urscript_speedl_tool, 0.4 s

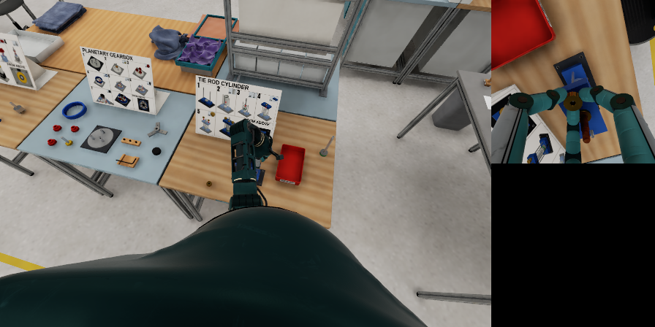R 54 763 449, 0 100 0, -93 0 -36, 20, tips 0 -18 152, 16 9 152, -16 9 151. Base. Camera 1720, 0 87 50, 100 0 0

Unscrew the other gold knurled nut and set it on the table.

speedl(in_tool([0.000, 0.000, 0.000, 0.00, 0.00, 0.00]), a=5)
rq_move(205)
set_thumb([0.000, -0.030, 0.005])
set_index([0.031, 0.019, 0.007])
set_middle([-0.030, 0.016, 0.008])
set_base([0.000, 0.000, 0.000])
